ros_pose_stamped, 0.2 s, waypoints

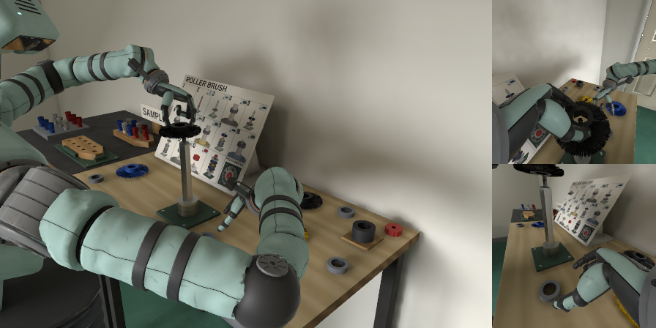R 479 -153 63, -41 50 -77, 77 64 0, 42, tips 13 2 105, 13 76 106, 5 36 62. L 489 17 243, -37 -53 -77, -82 58 0, 26, tips 13 -12 104, 13 -64 105, 5 -38 53. Base. Camera -31 -766 537, 63 67 -39, 73 -68 0
right_pose: {position: {x: 0.4785, y: -0.1531, z: 0.0630}, orientation: {x: -0.401, y: -0.850, z: -0.146, w: 0.310}}
right_gripper: {position: 0.0416}
right_thumb: {thumb_x: 0.0130, thumb_y: 0.0021, thumb_z: 0.1048}
right_index: {index_x: 0.0132, index_y: 0.0763, index_z: 0.1059}
right_middle: {middle_x: 0.0055, middle_y: 0.0363, middle_z: 0.0620}
left_pose: {position: {x: 0.4890, y: 0.0170, z: 0.2431}, orientation: {x: 0.433, y: -0.834, z: 0.159, w: 0.302}}
left_gripper: {position: 0.0261}
left_thumb: {thumb_x: 0.0129, thumb_y: -0.0121, thumb_z: 0.1045}
left_index: {index_x: 0.0132, index_y: -0.0636, index_z: 0.1055}
left_middle: {middle_x: 0.0051, middle_y: -0.0379, middle_z: 0.0528}
base: {forward: 0.0000, left: 0.0000, turn_left: 0.000}

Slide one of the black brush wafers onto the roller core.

right_pose: {position: {x: 0.4786, y: -0.1531, z: 0.0630}, orientation: {x: -0.401, y: -0.850, z: -0.146, w: 0.310}}
right_gripper: {position: 0.0412}
right_thumb: {thumb_x: 0.0129, thumb_y: 0.0022, thumb_z: 0.1048}
right_index: {index_x: 0.0133, index_y: 0.0765, index_z: 0.1058}
right_middle: {middle_x: 0.0055, middle_y: 0.0363, middle_z: 0.0621}
left_pose: {position: {x: 0.4911, y: 0.0144, z: 0.2396}, orientation: {x: 0.435, y: -0.833, z: 0.160, w: 0.302}}
left_gripper: {position: 0.0108}
left_thumb: {thumb_x: 0.0133, thumb_y: -0.0204, thumb_z: 0.1035}
left_index: {index_x: 0.0138, index_y: -0.0559, index_z: 0.1044}
base: {forward: 0.0000, left: 0.0001, turn_left: 0.000}
